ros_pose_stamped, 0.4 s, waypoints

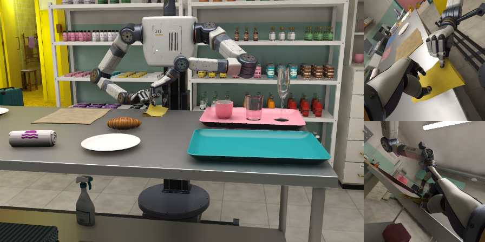R 344 -33 920, 54 68 -50, 31 40 87, 0, tips 15 37 126, 17 52 126, 7 44 63, -10 42 57, -22 41 51. L 407 7 947, 5 -5 -100, -12 99 -5, 21, tips 15 -22 125, 15 -72 125, 7 -43 73, -10 -41 65, -21 -39 59. Base. Camera 2134 417 1288, -96 -16 -24, -17 99 -1
right_pose: {position: {x: 0.3439, y: -0.0329, z: 0.9197}, orientation: {x: 0.282, y: 0.819, z: 0.472, w: 0.165}}
right_gripper: {position: 0.0000}
right_thumb: {thumb_x: 0.0152, thumb_y: 0.0365, thumb_z: 0.1255}
right_index: {index_x: 0.0169, index_y: 0.0525, index_z: 0.1260}
right_middle: {middle_x: 0.0065, middle_y: 0.0444, middle_z: 0.0631}
right_ring: {ring_x: -0.0100, ring_y: 0.0416, ring_z: 0.0569}
right_little: {little_x: -0.0216, little_y: 0.0412, little_z: 0.0513}
left_pose: {position: {x: 0.4068, y: 0.0068, z: 0.9467}, orientation: {x: -0.062, y: 0.997, z: -0.024, w: 0.026}}
left_gripper: {position: 0.0208}
left_thumb: {thumb_x: 0.0147, thumb_y: -0.0216, thumb_z: 0.1245}
left_index: {index_x: 0.0153, index_y: -0.0718, index_z: 0.1253}
left_middle: {middle_x: 0.0066, middle_y: -0.0430, middle_z: 0.0734}
left_ring: {ring_x: -0.0096, ring_y: -0.0406, ring_z: 0.0654}
left_little: {little_x: -0.0214, little_y: -0.0394, little_z: 0.0592}
base: {forward: 0.0000, left: 0.0000, turn_left: 0.000}

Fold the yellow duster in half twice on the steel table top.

right_pose: {position: {x: 0.3435, y: -0.0328, z: 0.9196}, orientation: {x: 0.282, y: 0.819, z: 0.471, w: 0.165}}
right_thumb: {thumb_x: 0.0171, thumb_y: 0.0594, thumb_z: 0.1168}
right_index: {index_x: 0.0205, index_y: 0.0316, index_z: 0.1170}
right_middle: {middle_x: 0.0065, middle_y: 0.0443, middle_z: 0.0631}
right_ring: {ring_x: -0.0105, ring_y: 0.0421, ring_z: 0.0565}
right_little: {little_x: -0.0212, little_y: 0.0408, little_z: 0.0513}
left_pose: {position: {x: 0.3963, y: 0.0310, z: 0.9607}, orientation: {x: -0.124, y: 0.979, z: -0.126, w: 0.098}}
left_gripper: {position: 0.0241}
left_thumb: {thumb_x: 0.0148, thumb_y: -0.0188, thumb_z: 0.1245}
left_index: {index_x: 0.0152, index_y: -0.0739, index_z: 0.1253}
left_middle: {middle_x: 0.0066, middle_y: -0.0431, middle_z: 0.0743}
left_little: {little_x: -0.0212, little_y: -0.0394, little_z: 0.0589}
base: {forward: 0.0000, left: -0.0002, turn_left: 0.000}
